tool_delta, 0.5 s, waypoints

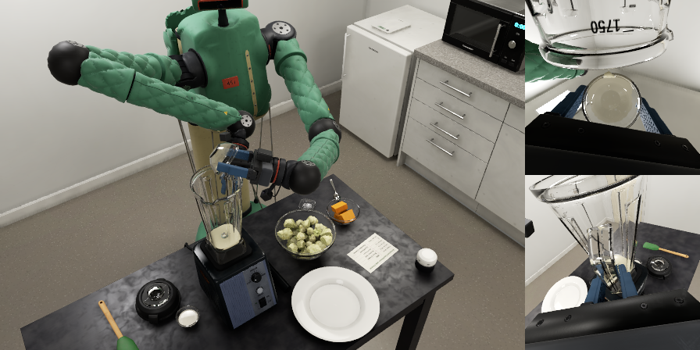R -134 909 976, -17 50 -85, -98 0 19, 23. L -127 720 887, -96 -28 6, 2 -27 -96, 90. Camera 1267, -3 66 75, 100 4 0

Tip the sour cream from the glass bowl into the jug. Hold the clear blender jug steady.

R500499500501500500487 L500500500500500500485
